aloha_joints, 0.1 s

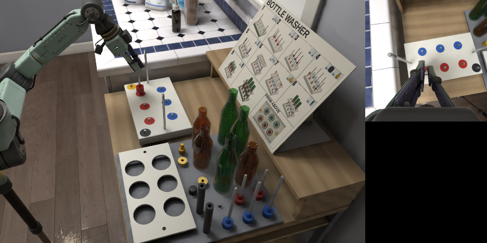R joints -98 78 57 106 -89 -97 5, 620 353 962, 46 -8 -89, -16 -99 0, 7. Torso joints 615. Base. Camera 526 -566 1582, 20 68 -70, 96 -27 1
[-1.706, 1.363, 1.000, 1.853, -1.557, -1.691, 0.080, 0.05, 0.615, 0.000, 0.000, 0.000]

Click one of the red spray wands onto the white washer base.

[-1.711, 1.356, 0.998, 1.859, -1.556, -1.686, 0.083, 0.00, 0.615, 0.000, 0.000, 0.000]
